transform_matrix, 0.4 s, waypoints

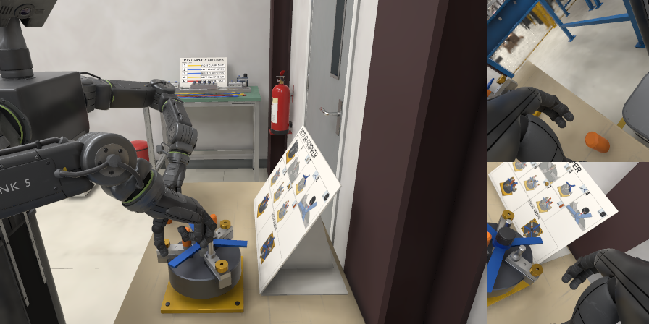R 442 -301 211, 0 0 -100, 91 42 0, 51, tips 13 7 104, 20 71 105, 5 71 105, -8 34 55, -18 33 50. L 333 103 68, 0 0 -100, 27 96 0, 50, tips 12 -8 104, 20 -70 105, 5 -70 105, -8 -34 55, -18 -33 50. Base. Camera 535 -759 542, 1 93 -38, 100 -2 -1
right matrix: -0.418 0.908 0.001 0.442 0.908 0.418 -0.003 -0.301 -0.003 0.000 -1.000 0.211; gripper: 0.051; thumb: 0.013 0.007 0.104; index: 0.020 0.071 0.105; middle: 0.005 0.071 0.105; ring: -0.008 0.034 0.055; little: -0.018 0.033 0.050
left matrix: -0.964 0.265 0.004 0.333 0.265 0.964 -0.002 0.103 -0.004 0.000 -1.000 0.068; gripper: 0.050; thumb: 0.012 -0.008 0.104; index: 0.020 -0.070 0.105; middle: 0.005 -0.070 0.105; ring: -0.008 -0.034 0.055; little: -0.018 -0.033 0.050
base: 0.000 0.000 0.000

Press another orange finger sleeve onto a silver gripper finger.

right matrix: -0.418 0.908 0.001 0.442 0.908 0.418 -0.002 -0.301 -0.002 0.000 -1.000 0.211; thumb: 0.012 0.007 0.104; index: 0.020 0.070 0.105; middle: 0.005 0.071 0.104
left matrix: -0.964 0.266 0.003 0.322 0.266 0.964 -0.001 0.102 -0.004 0.000 -1.000 0.040; gripper: 0.033; thumb: 0.012 -0.016 0.104; index: 0.020 -0.061 0.105; middle: 0.005 -0.061 0.105; little: -0.017 -0.033 0.050
